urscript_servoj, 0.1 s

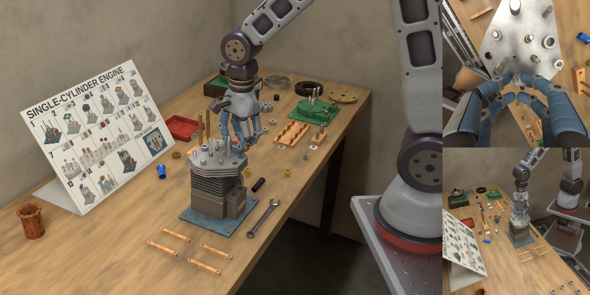R joints 30 13 123 -1 44 24, 654 -213 187, -1 -1 -100, 60 -80 0, 15, tips 18 -16 146, 18 15 146, -18 8 144, -18 -9 144. Torso joints 399. Base. Camera 755 752 761, -5 -85 -52, -100 6 0
servoj([0.5181, 0.2308, 2.1478, -0.0173, 0.7636, 0.4273])
rq_move(225)
set_thumb([0.018, -0.016, 0.146])
set_index([0.018, 0.015, 0.146])
set_middle([-0.018, 0.008, 0.144])
set_ring([-0.018, -0.009, 0.144])
set_torso([0.399])
set_base([0.000, 0.000, 0.0000])

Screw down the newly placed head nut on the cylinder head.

servoj([0.4892, 0.2441, 2.1276, -0.0969, 0.7711, 0.1022])
rq_move(207)
set_thumb([0.018, -0.020, 0.146])
set_index([0.018, 0.020, 0.146])
set_middle([-0.018, 0.017, 0.146])
set_ring([-0.018, -0.017, 0.146])
set_base([0.000, 0.000, -0.0004])
